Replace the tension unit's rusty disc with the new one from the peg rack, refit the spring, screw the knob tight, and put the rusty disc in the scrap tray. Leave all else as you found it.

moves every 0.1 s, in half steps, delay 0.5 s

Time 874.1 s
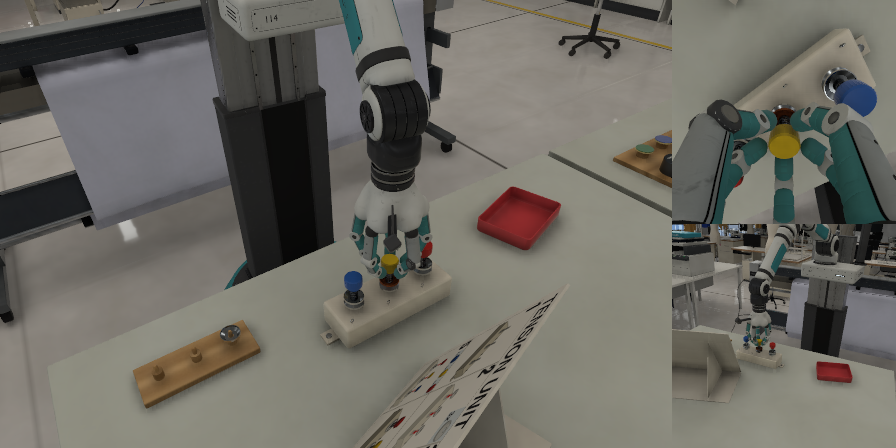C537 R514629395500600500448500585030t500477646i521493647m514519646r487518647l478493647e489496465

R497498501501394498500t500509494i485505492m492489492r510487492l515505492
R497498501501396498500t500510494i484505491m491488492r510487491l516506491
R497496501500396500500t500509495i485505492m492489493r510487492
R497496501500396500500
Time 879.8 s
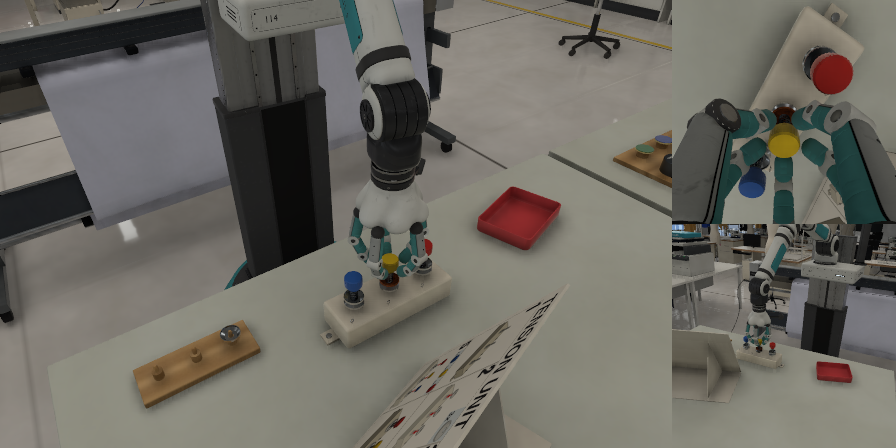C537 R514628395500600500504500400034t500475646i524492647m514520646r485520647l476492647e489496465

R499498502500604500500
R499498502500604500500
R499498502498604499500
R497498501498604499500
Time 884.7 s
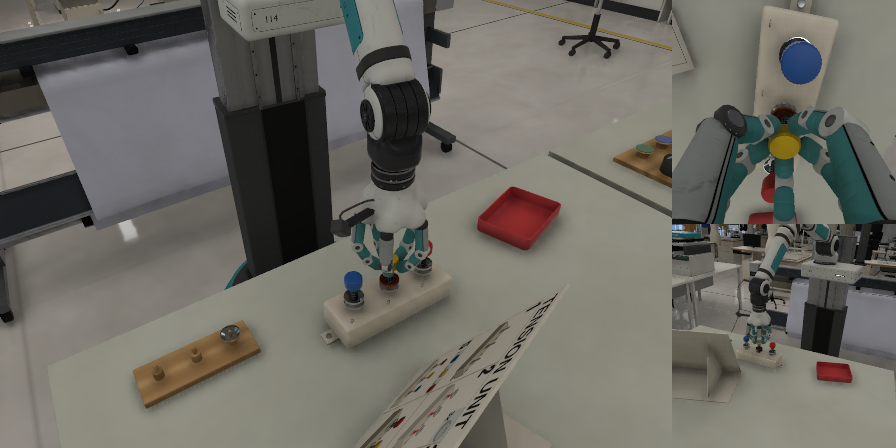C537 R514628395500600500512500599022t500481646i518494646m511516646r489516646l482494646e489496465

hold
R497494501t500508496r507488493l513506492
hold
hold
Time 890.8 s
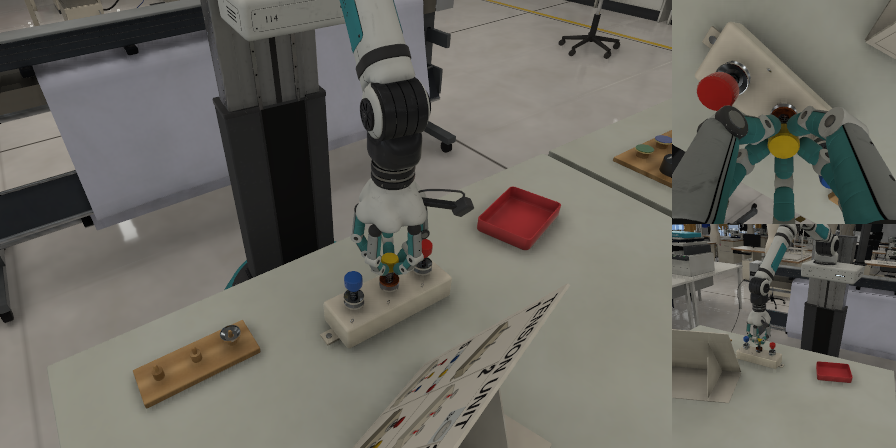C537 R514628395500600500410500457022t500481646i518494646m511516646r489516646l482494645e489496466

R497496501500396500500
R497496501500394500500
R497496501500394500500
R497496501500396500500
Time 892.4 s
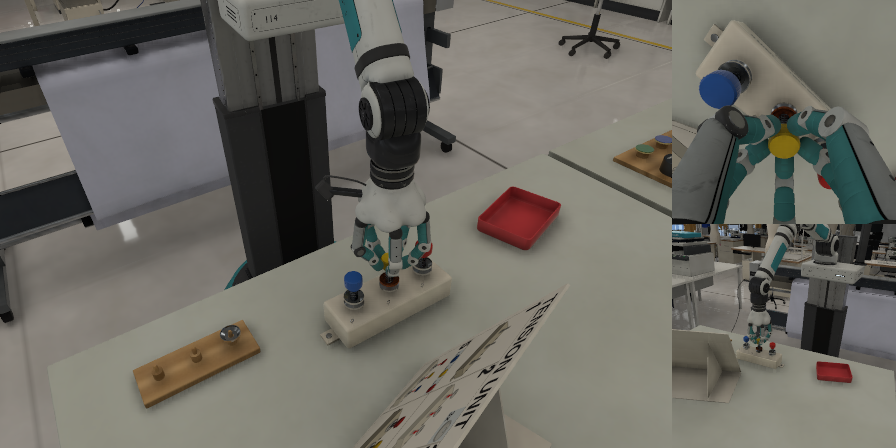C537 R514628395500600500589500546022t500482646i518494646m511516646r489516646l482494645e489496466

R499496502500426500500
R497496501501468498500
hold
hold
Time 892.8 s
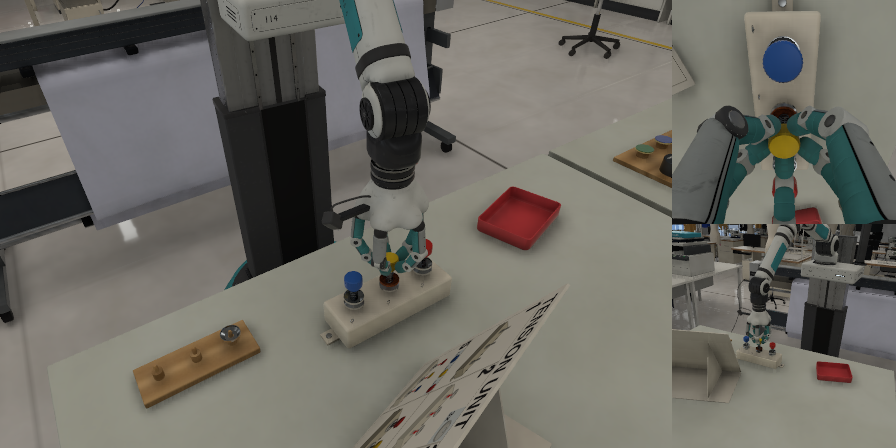C537 R514628395500600500529500596022t500482646i518494646m511516646r489516646l482494645e489496466

R499496502498502499500t500509495i488504493m494489494r508489493l510505494
Rt500504498i494502497m497495497r504495497l505502497
R499496502500504500500t500499500i500500501m500501500r499500500l500499500
R499496502500514500500i501500500l499500500
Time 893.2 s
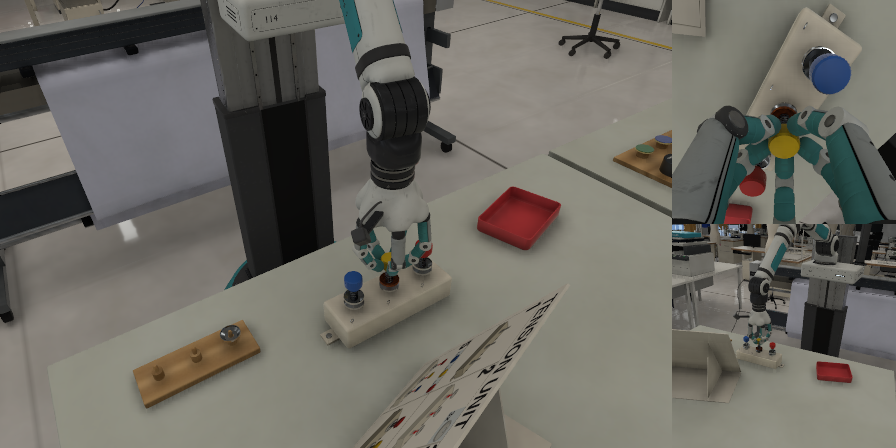C537 R514628395500600501487499599022t500482646i518494646m511516646r489516646l482494645e489496466

R499496502500548500500r499500500
R497498501500584500500t500499500i500500499m500500499r499500500l499500500
R497498501500602500500t500498500i501500500m501501500r499501500l498499500
R497498501500606500500t500496500i503499500m502503500r498503500l497499500
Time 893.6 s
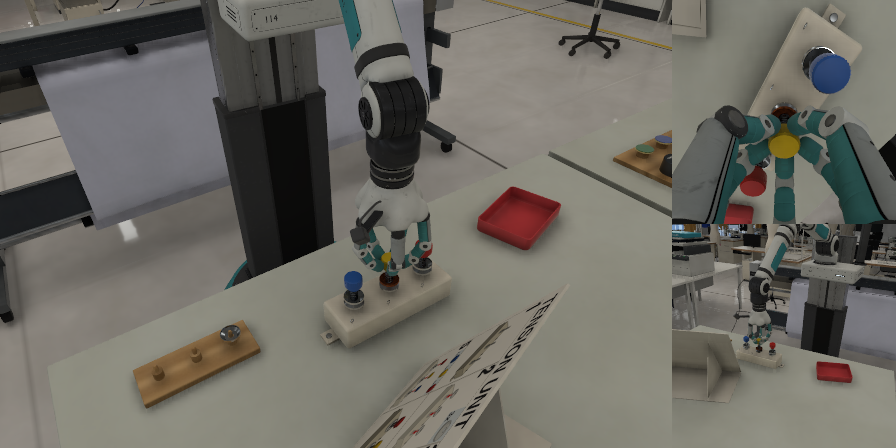C537 R514628395500600500488500599023t500481646i518494646m512516646r489517646l481494646e488495466

R499498502500604500500t500497500i503499500
R499498502500604500500r499501500
R498498504500604500500t500499500i502500500r499500500
R497498503500604500500t500499500r499500500l499499501
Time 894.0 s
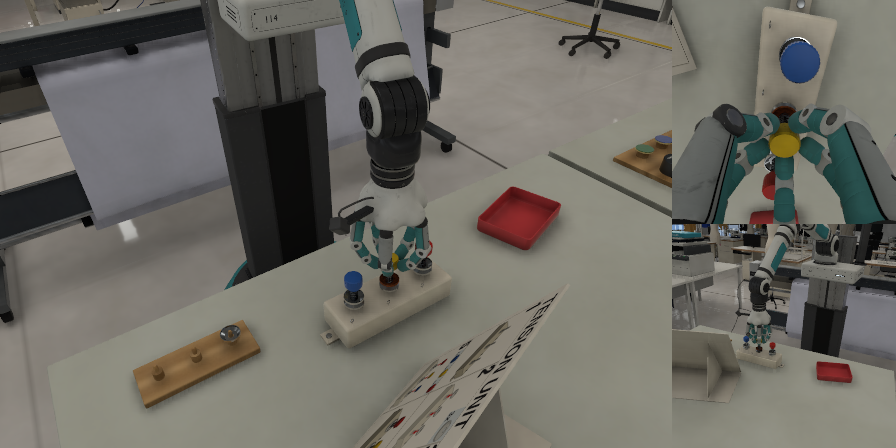C537 R514628395500600500532500595027t500479647i520493646m513517646r487518646l480494646e489495466

R497498501500606500500
R497498501500606500500
R499498502500604500500l499500500
R499498502500604500500
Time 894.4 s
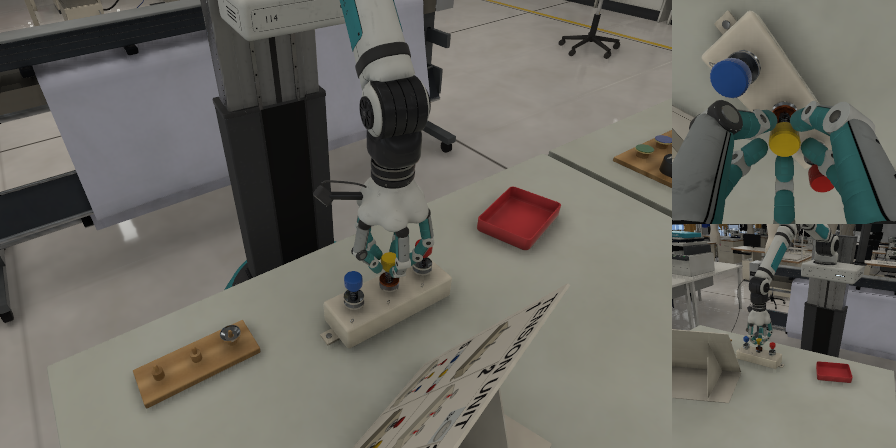C537 R514627395500600500590500544033t500476647i523492646m515520646r486520646l477493646e489495466

R497498501500604500500
R497498501500604500500
R497498501498606499500
R497498501498606499500
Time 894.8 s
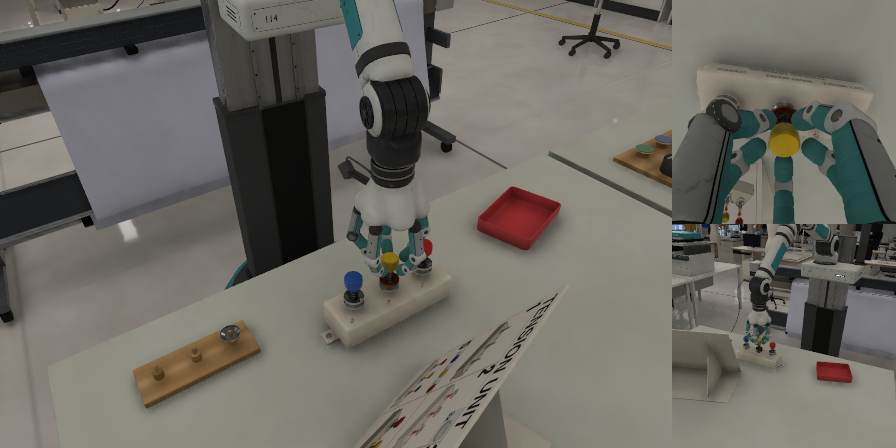C537 R514627395500600500594500466034t500475647i524492646m515520646r485520646l476492647e489495466

R497498501501604498500
R497498501501604498500
R497498501500604500500
R499498502500604500500
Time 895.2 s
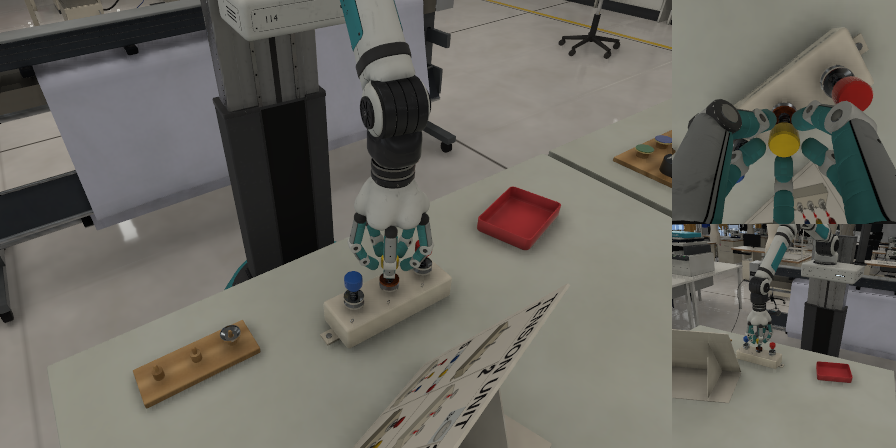C537 R514627395500600500542500409034t500475647i524492646m515520646r485520646l476492646e489496466

R499498502500604500500
R497498501500604500500
R497498501500606500500
R497498501500606500500
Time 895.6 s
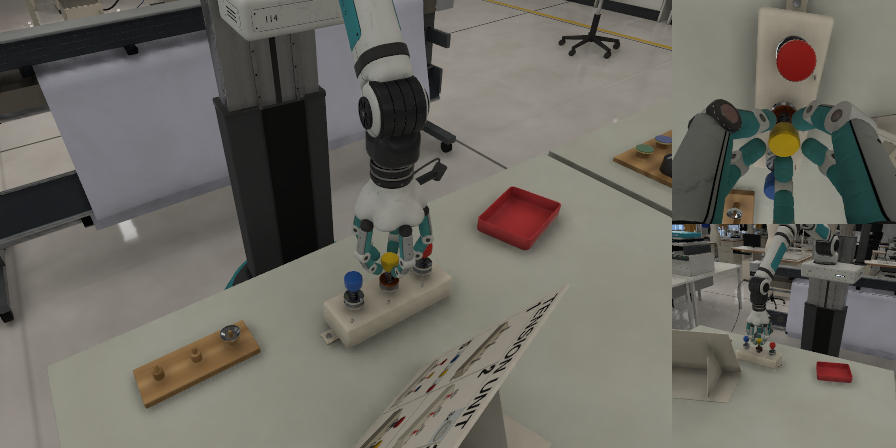C537 R514628395500600500465500406034t500475647i524492646m515520646r485520646l476492646e488495466

R499498502500604500500
R499498502500604500500
R499498502500604500500
R497498501499604502500
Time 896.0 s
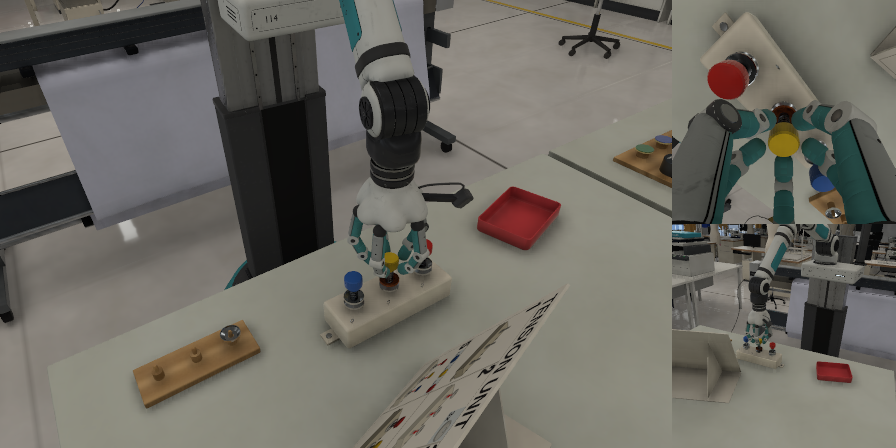C537 R514628395500600500409500459034t500475647i524492646m515520646r485520646l476492646e489496466

R497498501499604502500
R499498502498578499500
R499498502498536499500
R497498501500508500500
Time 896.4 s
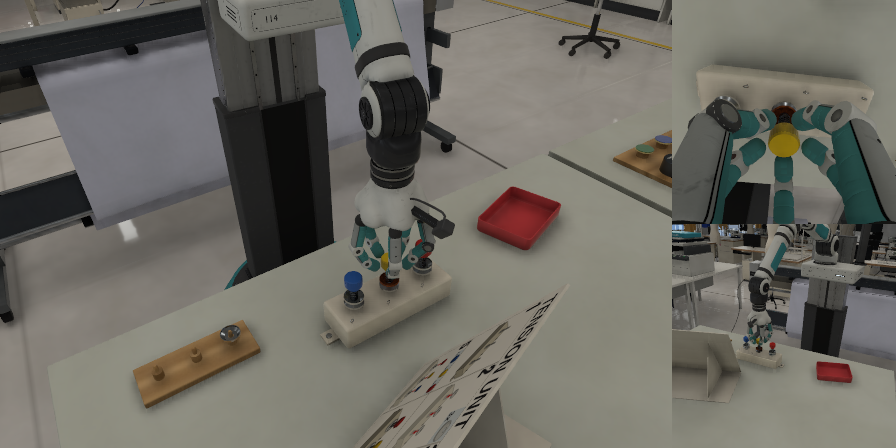C537 R514628395500600501407500537034t500475647i524492646m515520646r485520646l476492646e488496466

hold
hold
hold
hold
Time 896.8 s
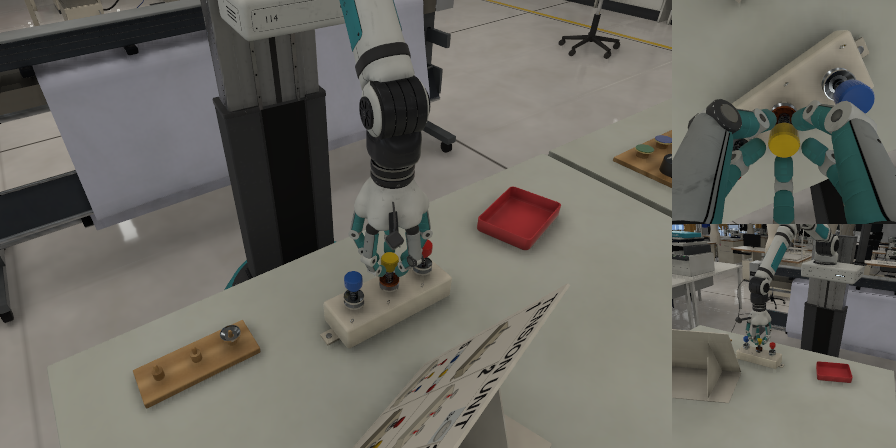C537 R514628395500600500447500585034t500475647i524492646m515520646r485520646l476492646e489495466

R499498502
hold
R499500502
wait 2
Rt500502500i498500500m499499500r501499500l502500500
R497496501500498500500t500505500i496501500m498497500r503496500l505501500
R497498501500494500500
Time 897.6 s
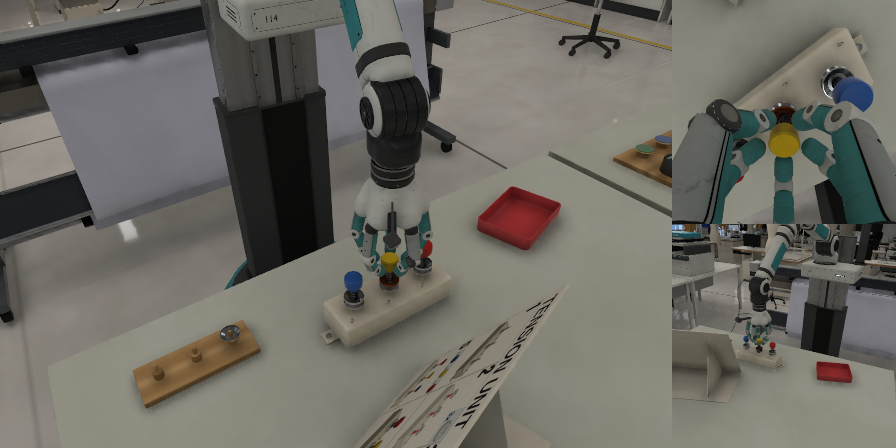C537 R514628395500600500448500585034t500475647i524492646m515520646r485520646l476492646e489496466

R497498501500486500500t500505500i496502500m497497500r503496500l505502500
R497498501500452500500t500504500i496502500m497497500r503496500l505502500
R497498501500416500500t500499500i496501500m497496500r501500500l501501500
R498498504500400500500t500503498i496501498m498496498r504496497l504502497
R498500504500396500500t500508496i491502495m495492495r507491494l510504494
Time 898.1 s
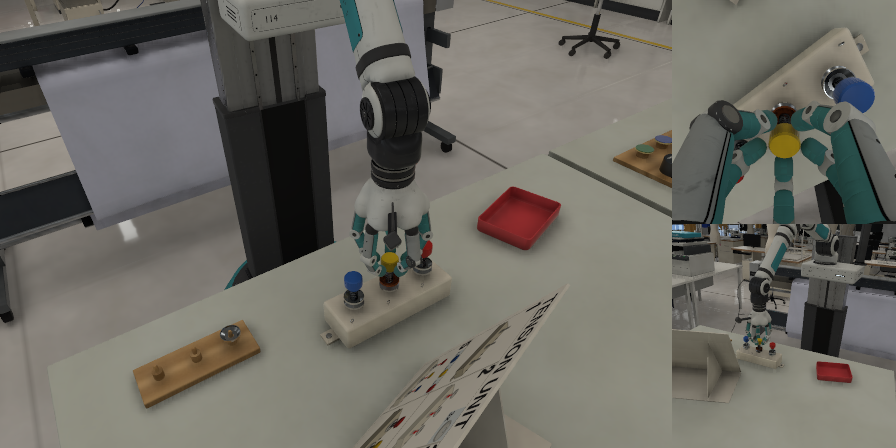C537 R514628395500600500447500585031t500477647i522492646m514519646r486519647l477492647e489496466

R499500502501396498500t500512494i486504491m492488491r510488491l515505491
R497498501501396498500
R497498501500396500500r509488492
R497496501500394500500i487504493
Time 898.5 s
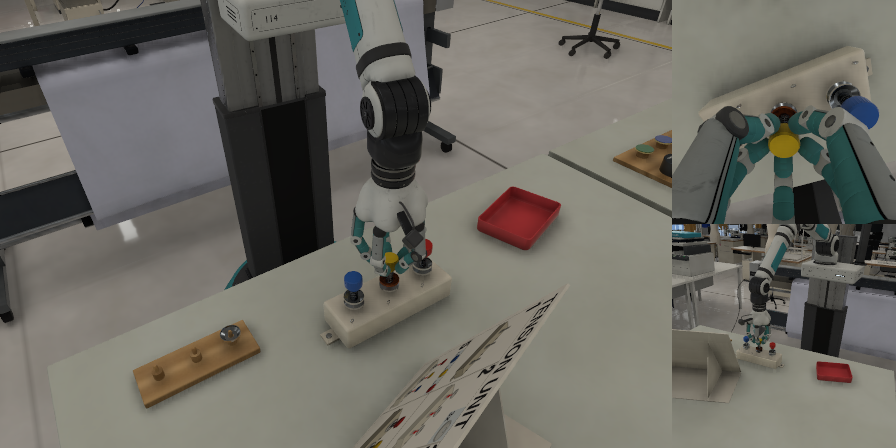C537 R514628395500600500421500561025t500480647i519494647m512517647r487516648l480493648e489496466

R497496501500394500500
R497496501500396500500
R497496501500396500500
R497498501500396500500
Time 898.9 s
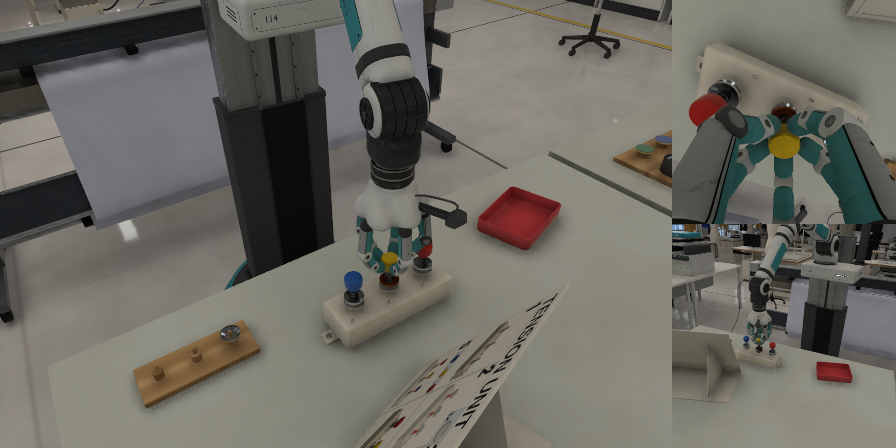C537 R514628395500600500401500488022t500481646i518494646m511516646r488515646l482494646e489496466

R497498501500396500500
R499498502500394500500
R499498502500394500500
R499498502500396500500
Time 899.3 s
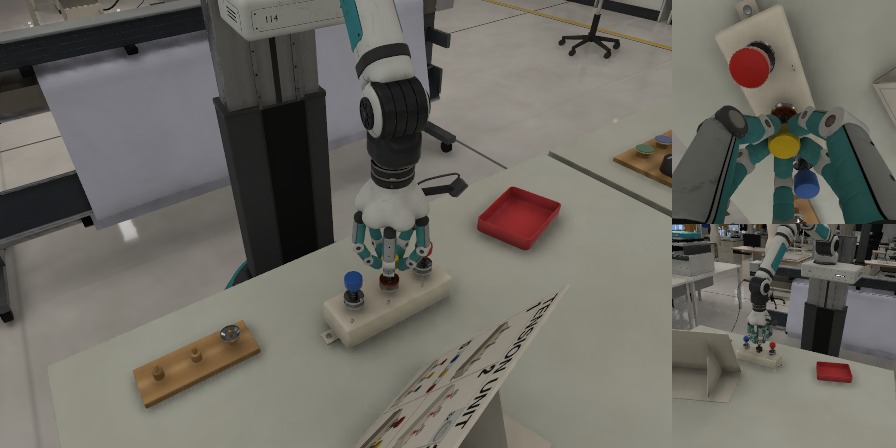C537 R514628395500600500439500421022t500481646i518494646m511516646r488515646l482494646e489496466

R497498501500396500500
R499498502500396500500
R499498502500396500500
R499498502500396500500
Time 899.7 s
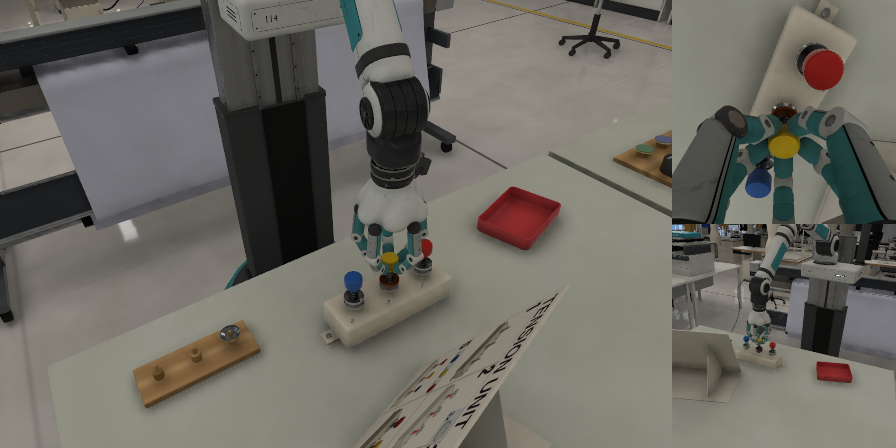C537 R514628395500600500514500401022t500481646i518494646m511516646r488515646l482494646e489496466

R499496502500394500500
R497496501500394500500
R497494501500396500500
R497494501500404500500
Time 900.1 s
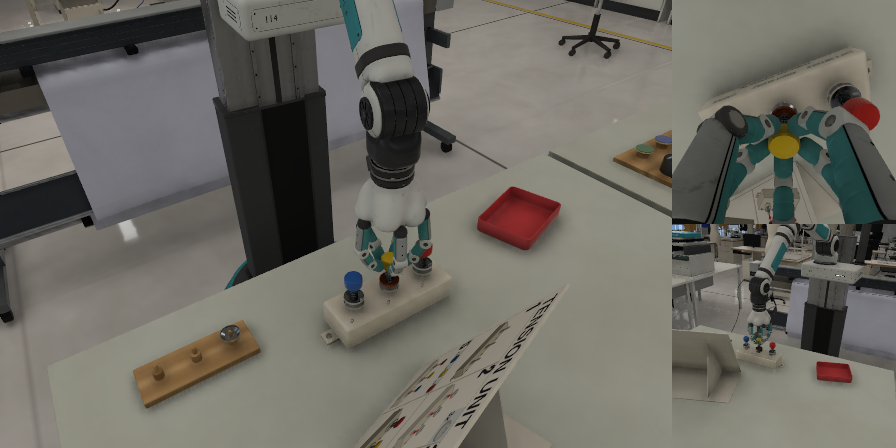C537 R514628395500600500580500440022t500481646i518494646m511516646r488515646l482494646e489496466

R499496502500440500500
R499498502500478500500l514503493
Rt500509495i489503494m494491494r507490494l512502494
Rt500508497i492503496m495492496r506492496l510501496
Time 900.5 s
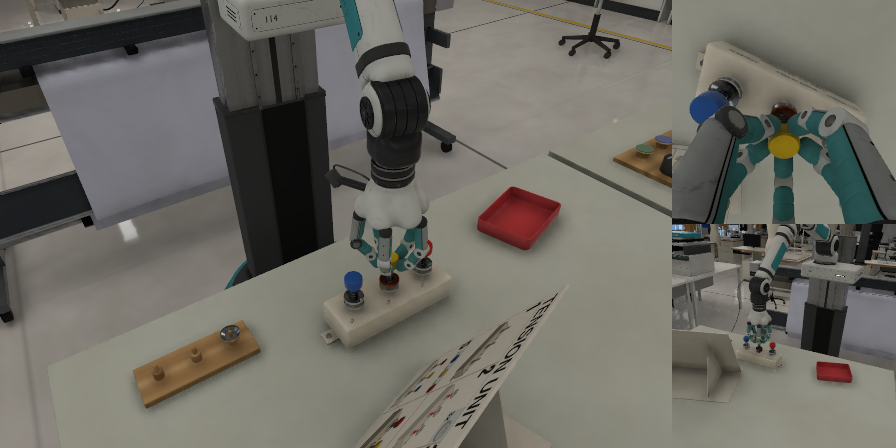C537 R514628395500600500599500516022t500481646i518494646m511516646r488515646l482494646e489495466

R497496501500502500500t500508496
R496484505500510500500
R490474513498518499500l510502495
R476474536498524499500
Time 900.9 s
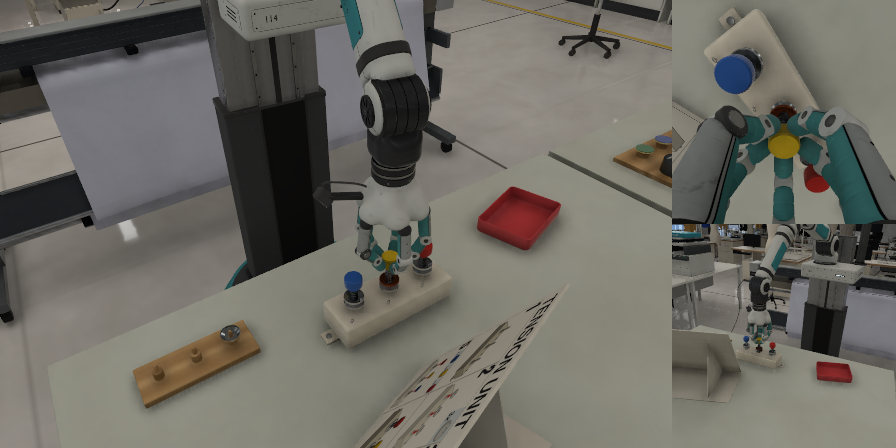C537 R514627395500600500581500558022t500481646i518494646m511516646r489515646l482494646e489495466

R463482558501528498500
R452500573503530499500
R450520579502530501500
R455544570500528500500
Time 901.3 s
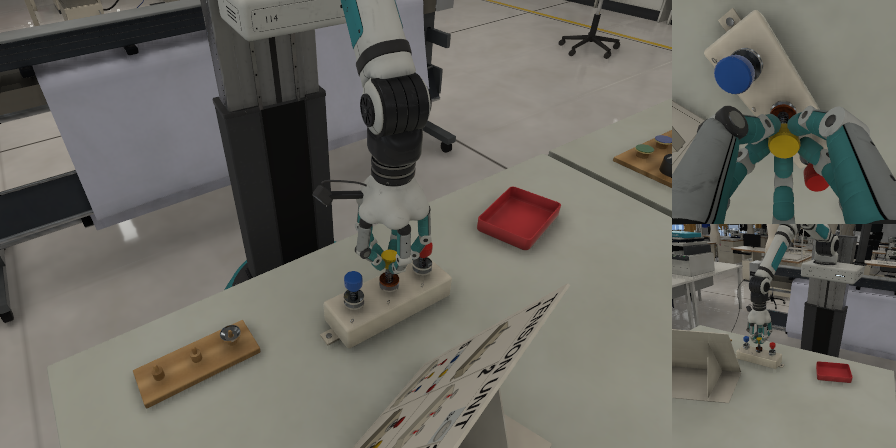C537 R514626395499600500583500556023t500481646i518494646m512516646r488515646l482494646e489494466

R466562555500528500500
R480576533502528501500
R491578511500528500500
R497568503500524500500
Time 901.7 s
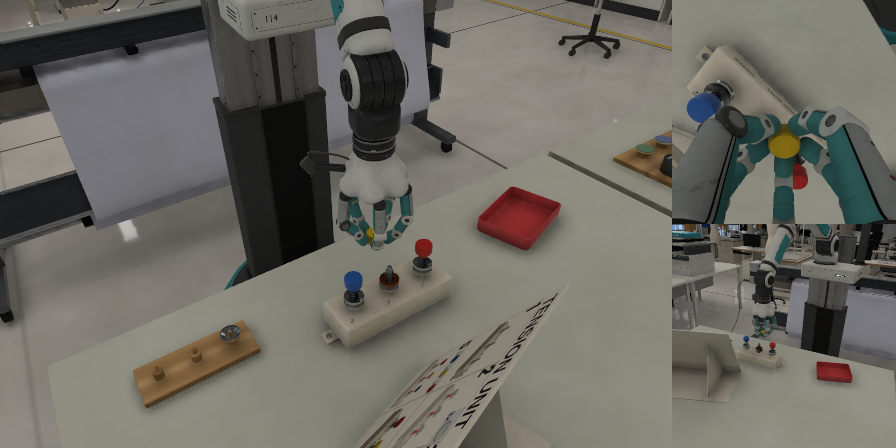C537 R507623406500600500592500538023t500481646i518494646m512516646r488516647l482494646e485484471

R497554501500518500500t500509495i490502495m493490494r507490493l511503494
R497536501t500508496i491502496m494492495r506491495l510502495
R497522501
R497510501r506492495
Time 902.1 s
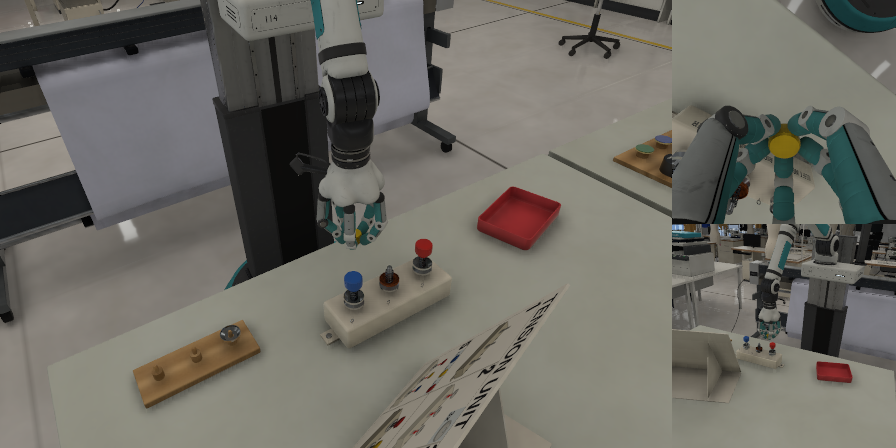C537 R500636418500600500598500517023t500481646i518494646m512516646r488516647l482494646e484486469

R499504502
R499500502
hold
R497500501498502499500
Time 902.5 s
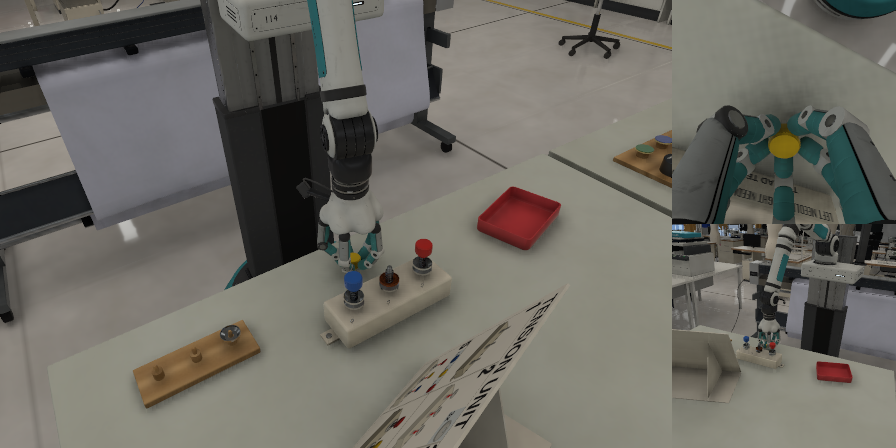C537 R499649418500600501600500504023t500481646i518494646m512516646r489515646l482494646e485496464

hold
R497498501500500500500
hold
Rt500506497i493502496m495493496r505493496l508501496
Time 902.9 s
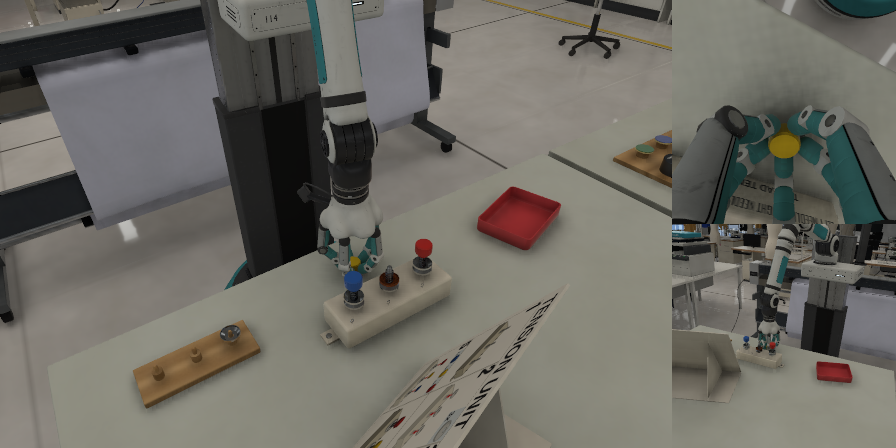C537 R499650418500600500600500504023t500481646i518494646m512516646r489515646l482494646e485497464

Rt500502499i497501499m498498499r502498499l503500499
Rt500499500i501500500m500501500r500501500l499500500
Rr500501500
Rt500499500i501500500m501501500r500501500l499500500
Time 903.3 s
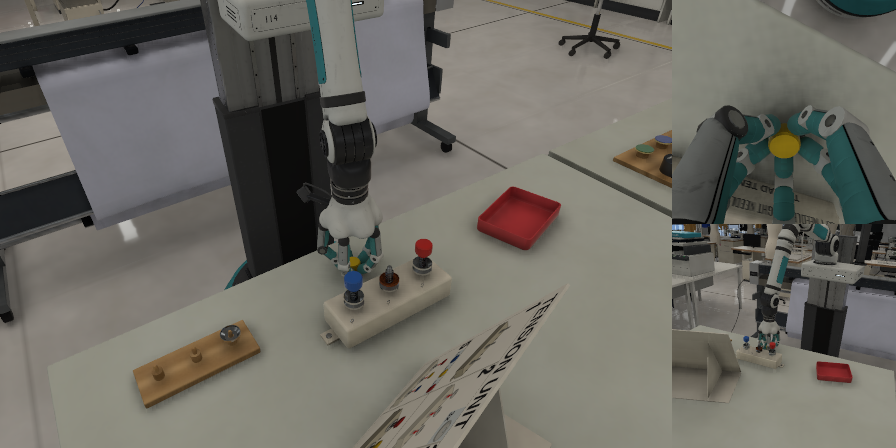C537 R499650418500600500600500503023t500481646i518494646m512516646r489515646l482494646e485497464

Rr499501500
Rt500497500i503499500m502502500r498502500l497499500
Rt500495500i505498500m503504500r497504500l496498500
Rm502503500l496499500
Ri502499500
R499496502i501500500
R499486502
R499474502
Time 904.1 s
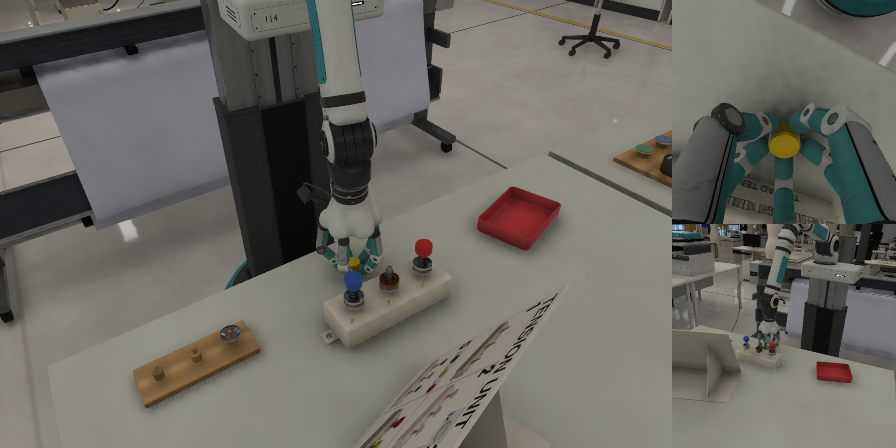C537 R499650418500600500600500503029t500477647i521493646m514519646r487518647l479493647e485497464

R499470502500506500500
R499470502500514500500
R497466501500524500500
R497460501500532500500
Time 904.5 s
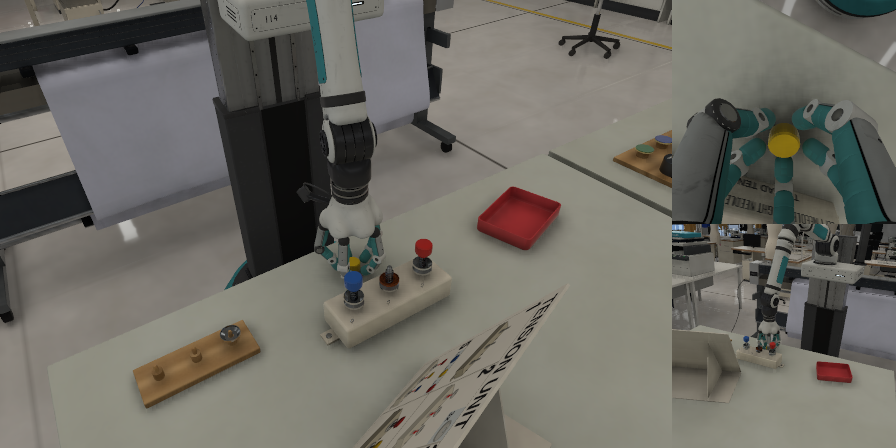C537 R499650418500600500600500503036t500474647i525492646m515521646r485521647l476492647e485497464

R501450498500536500500
R506438492500536500500
R511432483502536501500
R516432472500536500500
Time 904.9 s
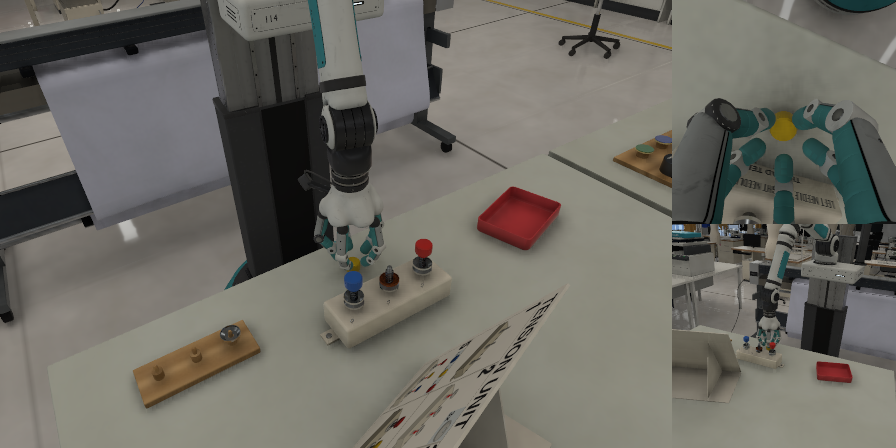C537 R499644418500600500600500496036t500474647i525492646m515521646r485521647l476492647e485493466

R523438462500534500500
R527448451500534500500
R534468440500536500500
R537488437501536498500
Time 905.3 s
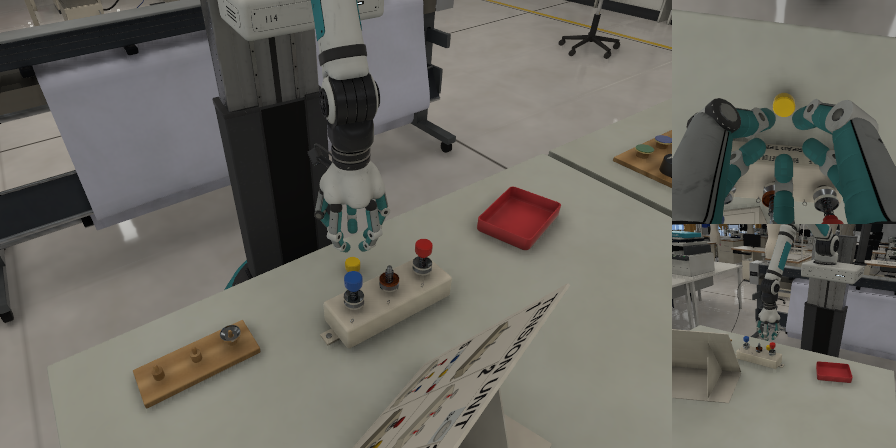C537 R500632417500600500595500470036t500474647i525492646m515521646r485521647l476492647e484485470

R534512445501536498500
R527530457500536500500
R517540475500536500500
R507542488498534499500
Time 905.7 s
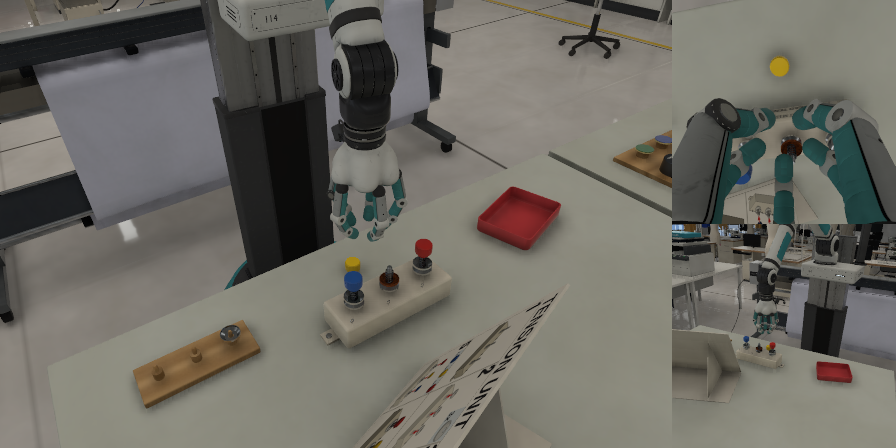C537 R506620407500600500584500445036t500474647i525492646m515521646r485521647l476492647e484481473

R500536496498524499500
R498530499498512499500
R497522501
R497514503
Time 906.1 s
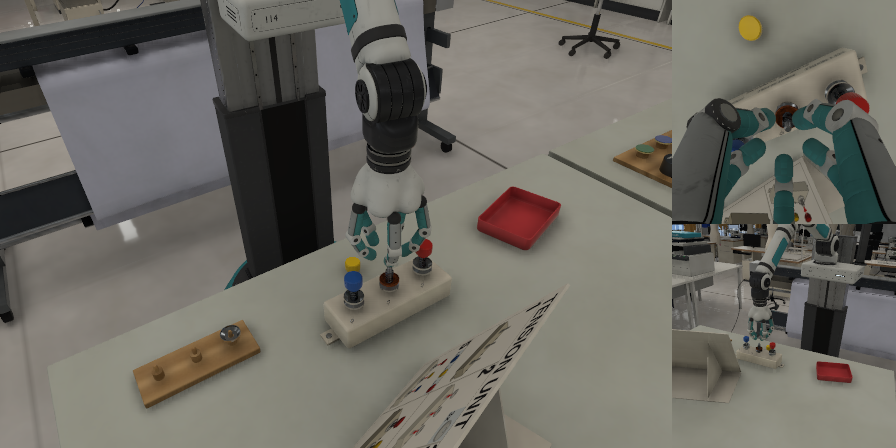C537 R513624396500600501565501424036t500474647i525492646m515521646r485521647l476492647e488491468

R497506501
R499504502
R499502502
hold
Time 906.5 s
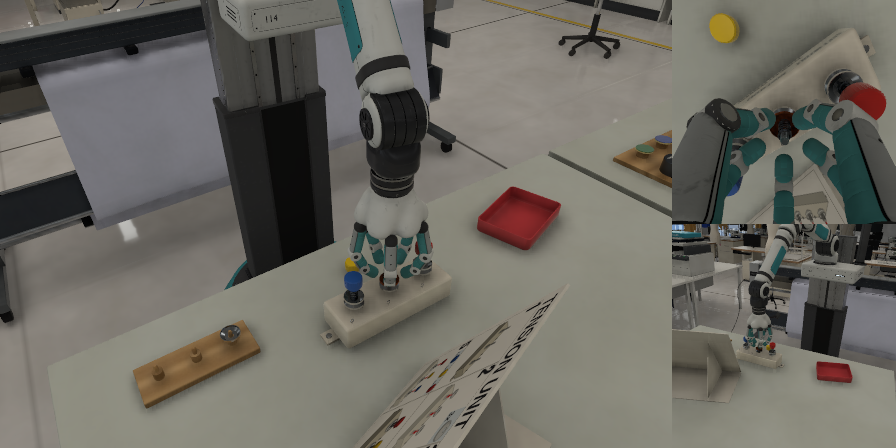C537 R514632395500600500553500415036t500474647i525492646m515521646r485521647l476492647e489498465

hold
R497500501t500502500i499500500m499499500r501498500l502500500
Rt500505500i496501500m497496500r503496500l505501500
R500500500t500505500r503496500
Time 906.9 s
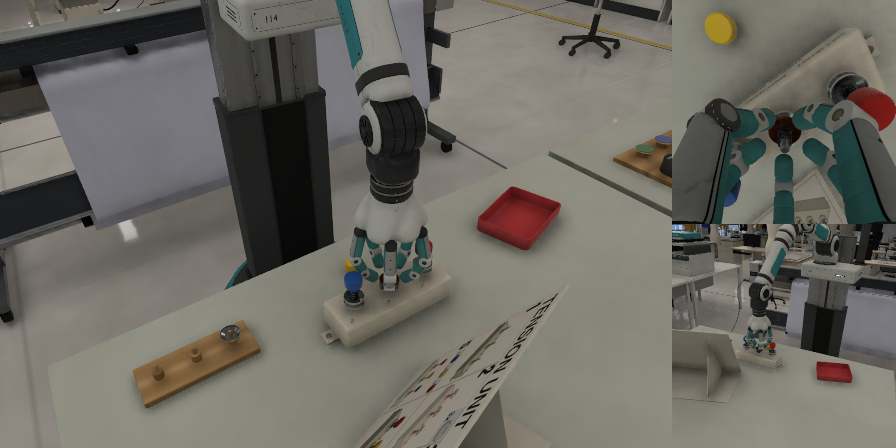C537 R514634395500600500553500415036t500474647i525492646m515521646r485521647l476492647e489500464

Rt500505500i496502500m497496500r504496500l505502500
R499498502t500505500i495502500m497496500r504495500l505502500
Rt500505500m497496500r503495500l505502500
Rt500505500i495501500m497496500r503495500l505502500
Rt500505500i495502500m497496500r504495500l506502500
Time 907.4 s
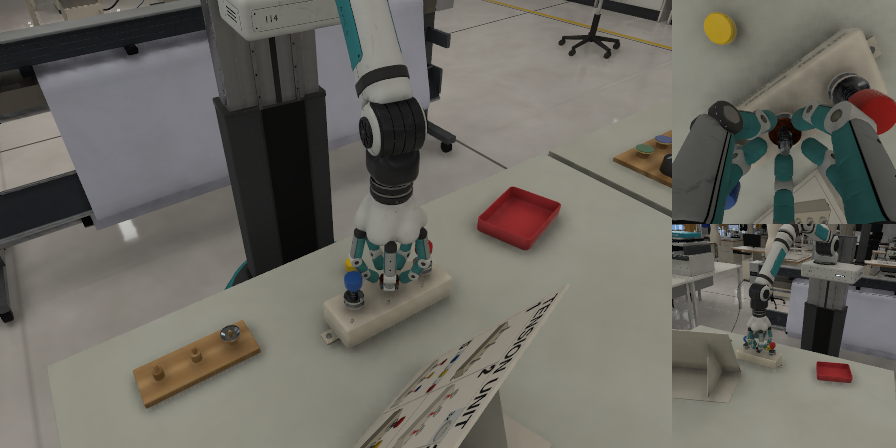C537 R514634395500600500553500415030t500477647i523492647m514519647r486519647l478493647e489500464

Rt500505500i495502500m497496500r504495500l506502500
Rt500506500i495502500m497495500r504495500l506502500
Rt500501500i495502500m497495500r501498499l506502500
Rt500503499i498500499m498498499r503496498l503501498
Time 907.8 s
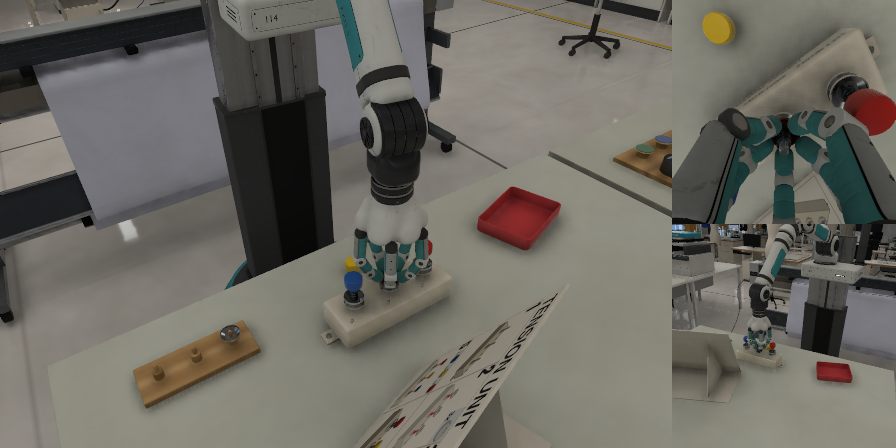C537 R514634395500600500553500415018t500483647i518494647m511515647r490514647l484495647e489500464

Rt500506496i494502496m495494495r505492495l508502495
Rt500510494i489503493m493491492r508488492l512504492
Rt500511493i487504492m492489491r509487490l514505491
Rt500511494m492489492r509487491
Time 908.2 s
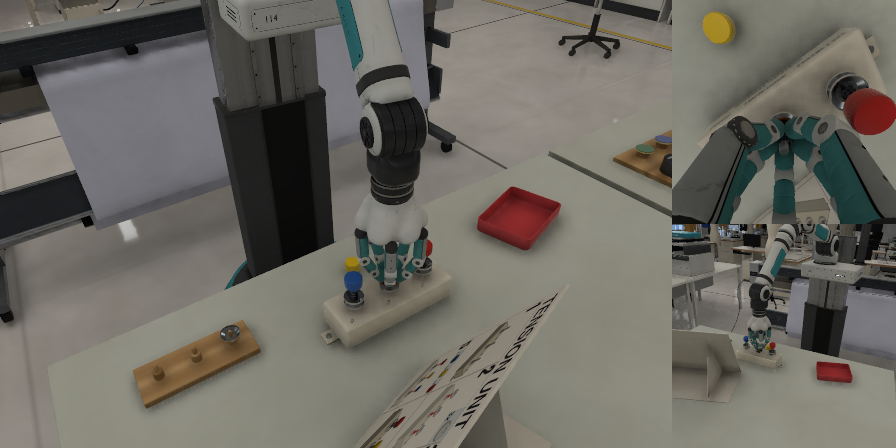C537 R514634395500600500553500415010t500487648i513496647m508511648r493510649l488496648e489500464

R499496502t500510495
R499486502r509488492
R499478502
R499474502
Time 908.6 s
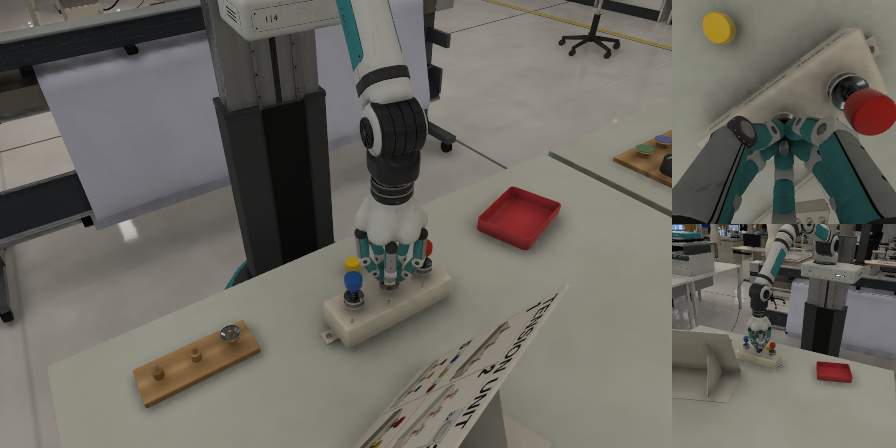C537 R514634395500600500553500415008t500488647i512496647m507510647r493509648l490497647e489500464

R498472504
R499470502
R497470501500502500500
R488468497
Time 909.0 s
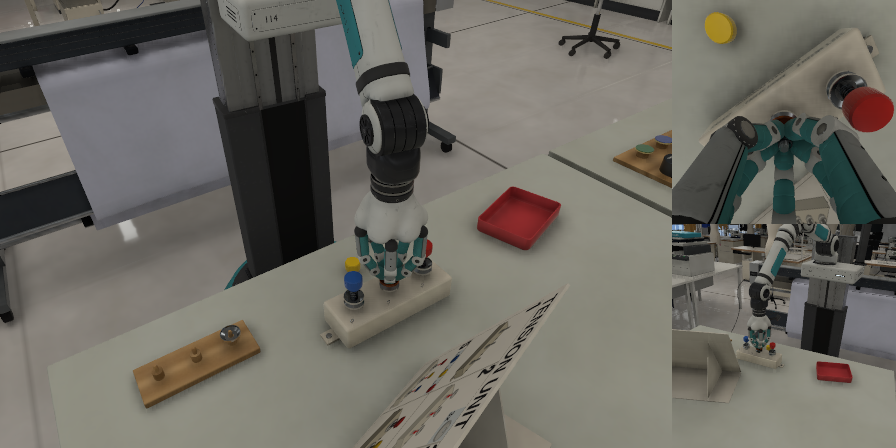C537 R514633395500600500553500415008t500488647i512496647m507510647r493509648l490497647e489499464

R474464494
R446464488
R421466482
R405476478
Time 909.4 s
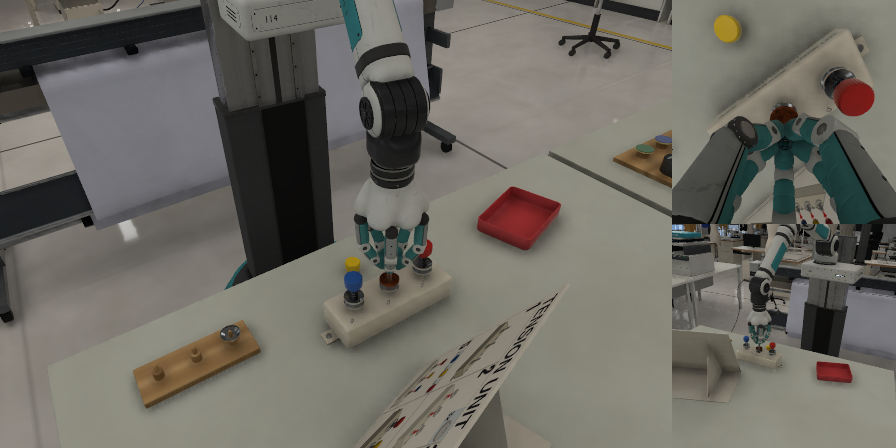C537 R514627395500600500553500415008t500488647i512496647m507510647r493509648l490497647e489495466

R400486475m493489493r509488491l512505492
R398494474
R397498476
R398504479
